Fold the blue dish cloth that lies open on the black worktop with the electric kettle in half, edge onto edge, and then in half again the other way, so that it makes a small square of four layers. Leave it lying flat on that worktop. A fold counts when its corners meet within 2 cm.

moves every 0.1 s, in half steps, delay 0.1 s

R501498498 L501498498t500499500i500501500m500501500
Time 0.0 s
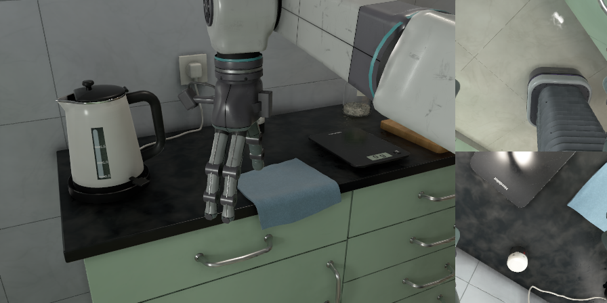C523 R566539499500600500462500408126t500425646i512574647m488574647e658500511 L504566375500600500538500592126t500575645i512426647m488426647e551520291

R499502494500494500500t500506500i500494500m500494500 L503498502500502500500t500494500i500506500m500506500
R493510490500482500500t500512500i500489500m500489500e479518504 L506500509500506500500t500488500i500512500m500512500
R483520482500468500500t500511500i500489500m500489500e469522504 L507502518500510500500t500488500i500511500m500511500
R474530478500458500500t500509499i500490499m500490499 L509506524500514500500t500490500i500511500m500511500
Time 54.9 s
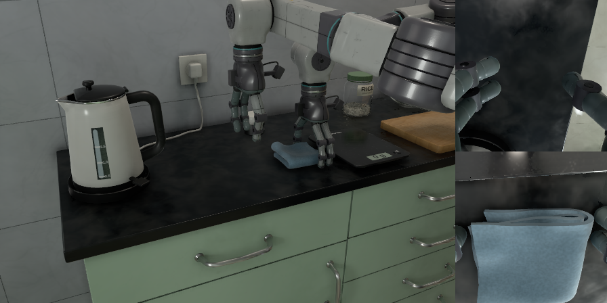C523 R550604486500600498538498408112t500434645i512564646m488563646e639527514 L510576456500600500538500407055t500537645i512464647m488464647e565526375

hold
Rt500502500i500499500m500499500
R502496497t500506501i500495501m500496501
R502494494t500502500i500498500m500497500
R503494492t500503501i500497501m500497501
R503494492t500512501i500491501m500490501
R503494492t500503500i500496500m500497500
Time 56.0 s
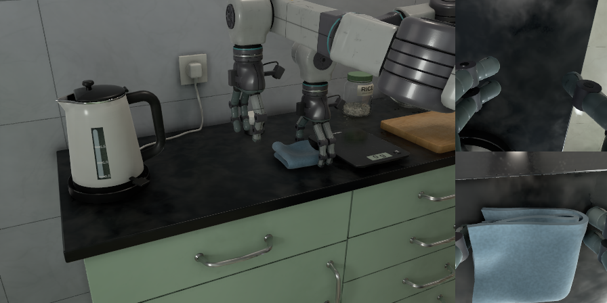C523 R551603484500600498538498408096t500443646i512556647m488556647e639526514 L510576456500600500538499407055t500537645i512464647m488464647e565526375

Rt500513500i500490500m500489500
Rt500504499m500495499
Ri500498499m500498499
hold
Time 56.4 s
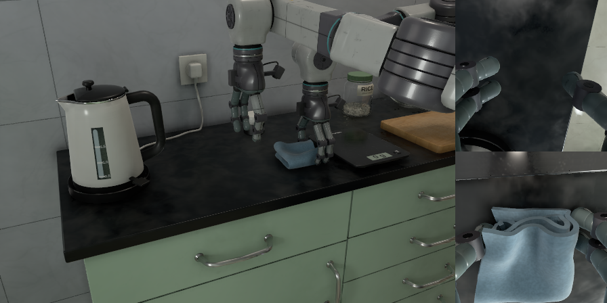C523 R551603484500600498538498408067t500458646i512542647m488541647e639526514 L510576456500600500538499407055t500537645i512464647m488464647e565526375

Rt500502499i500496499m500496499
hold
R502496497t500501500i500498500m500498500
R503496492t500493501i500506501m500506501
R506496489501498498500t500496500i500503500m500504500
R505496486t500491500i500509500m500509500
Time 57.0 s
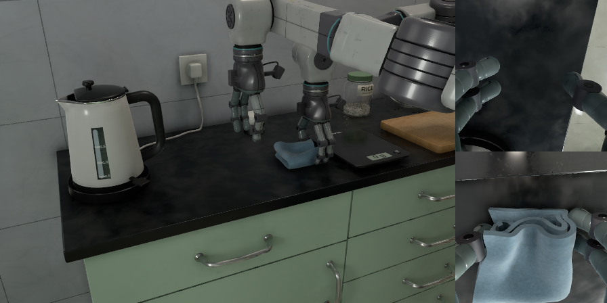C523 R551603484501600498539498408070t500455646i512543647m488543647e639526514 L510576456500600500538499407055t500537645i512464647m488464647e565526375

R505498486t500489500i500512500m500513500
R505498486t500484500i500517500m500517500
R507496485
R507496485
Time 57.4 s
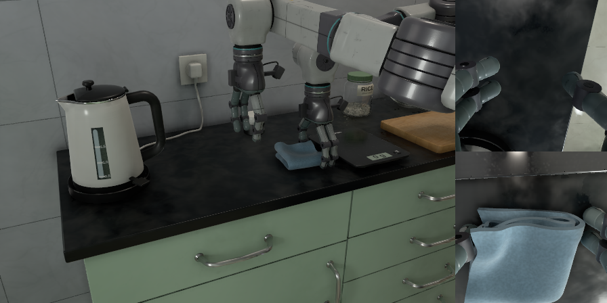C523 R552603481501600499539498408097t500443646i512556647m488556647e639526514 L510576456500600500538499407055t500537645i512464647m488464647e565526375

R506496489
R503496492
R504496495
hold
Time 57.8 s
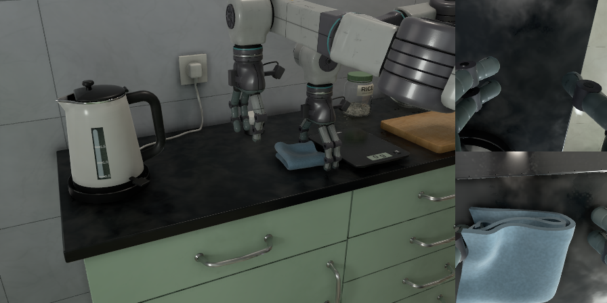C523 R553603480501600499539498408105t500438646i512561647m488560647e639526514 L510576456500600500538499407055t500537645i512464647m488464647e565526375

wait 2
Rt500497500i500503500m500504500
R500498500500502503500t500498500i500502500m500502500
R499496502t500494500i500506500m500506500
R498496503t500498500i500502500m500502500
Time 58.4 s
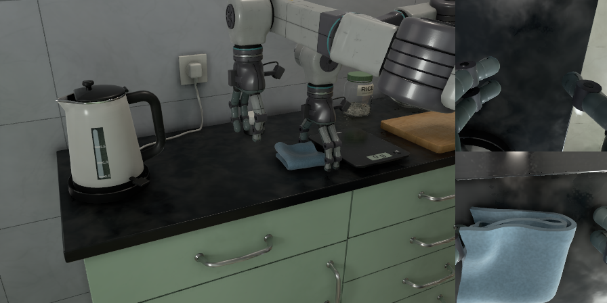C523 R553603480500600499538499408111t500435646i512563647m488564647e639526514 L510576456500600500538499407055t500537645i512464647m488464647e565526375

R498494503t500494500i500506500m500506500
R499494502t500499500i500501500m500501500
R500492503t500494500i500506500m500506500
R500488503t500499500i500502500m500501500
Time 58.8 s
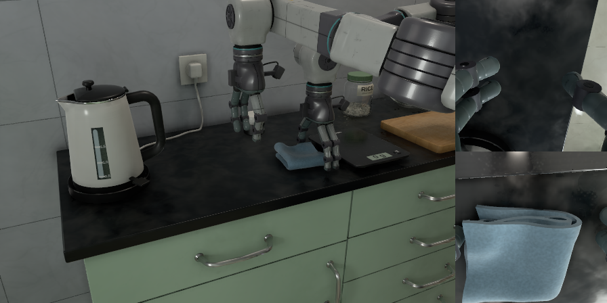C523 R552602481500600499538499408121t500430646i512568647m488569647e639526514 L510576456500600500538499407055t500537645i512464647m488464647e565526375

R500478503t500495500i500505500m500505500
R499464502e495484494
R498446503
R499428504
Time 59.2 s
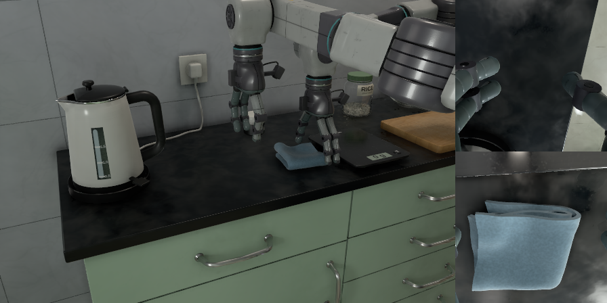C523 R551596482500600499538499408126t500426646i512574647m488574646e640522514 L510576456500600500538499407055t500537645i512464647m488464647e565526375

R499426504
R499432504
R499448504
R499464502
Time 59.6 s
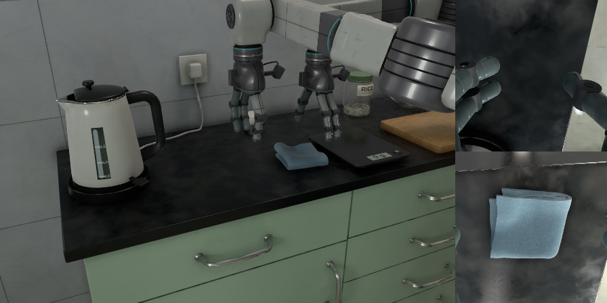C523 R551583484500600499538499408126t500425646i512574647m488574647e641519513 L510576456500600500538500407055t500537645i512464647m488464647e565526375

R500482500
R501492498
hold
hold
R518500506
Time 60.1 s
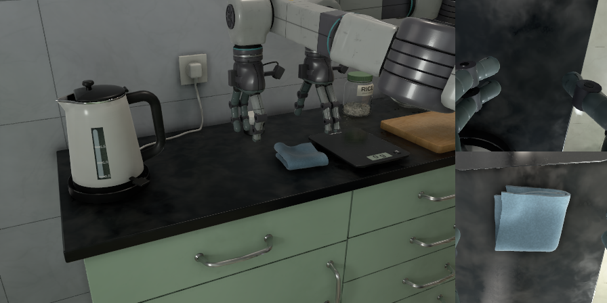C523 R551581484500600499538499408126t500425646i512574647m488574647e641518513 L510576456500600500538499407055t500537645i512464647m488464647e565526375

R537502518
R560504533
R574506541
R580506546e575512524
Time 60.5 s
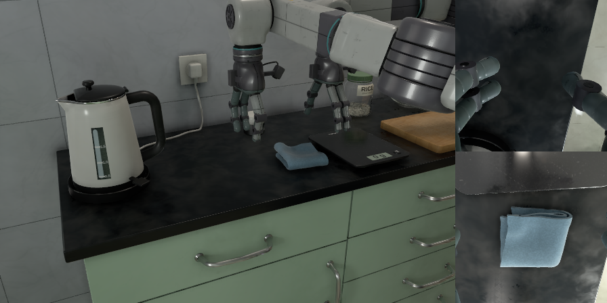C523 R562582491500600499538499408126t500425646i512574647m488574647e653521518 L510576456500600500538499407055t500537645i512464647m488464647e565526375

R583506546501498498500e576518523
R582506545e578522520
R578508542501500498500e573530516
R565504537
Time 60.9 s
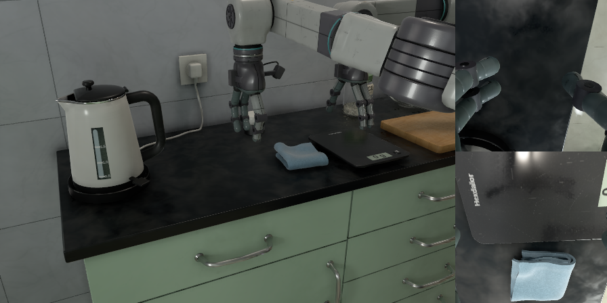C523 R579584501500600499539499408126t500425646i512574647m488574647e671525523 L510576456500600500538500407055t500537645i512464647m488464647e565526375

R548504526501500498500
R524500511
R509498502
hold
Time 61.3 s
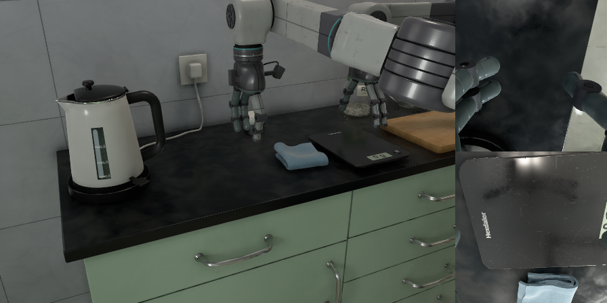C523 R585585504500600500539500408126t500425646i512574647m488574647e678528523 L510576456500600500538500407055t500537645i512464647m488464647e565526375

hold
hold
R502496497
hold
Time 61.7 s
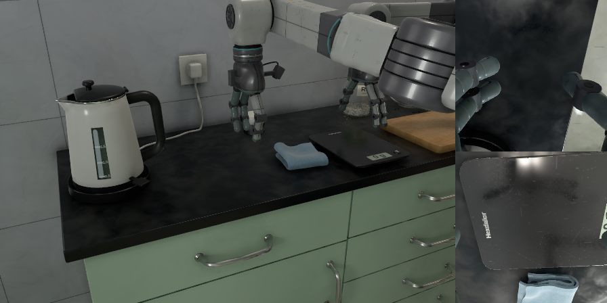C523 R585585504501600500539500408126t500425646i512574647m488574647e677528523 L510576456500600500538499407055t500537645i512464647m488464647e565526375

hold
hold
hold
hold
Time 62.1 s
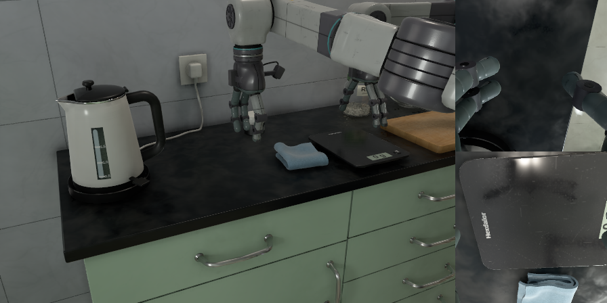C523 R585585504501600500539500408126t500425646i512574647m488574647e677528523 L510576456500600500538499407055t500537645i512464647m488464647e565526375

hold
hold
hold
hold
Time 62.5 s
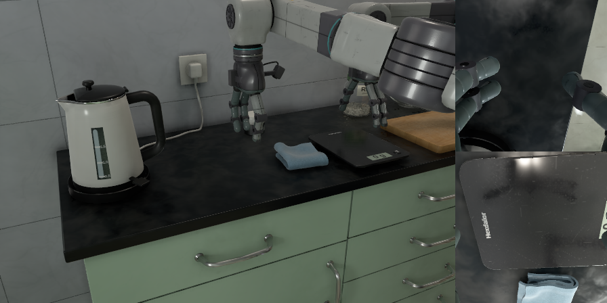C523 R585585504500600500539500408126t500425646i512574647m488574647e677528523 L510576456500600500538500407055t500537645i512464647m488464647e565526375

done
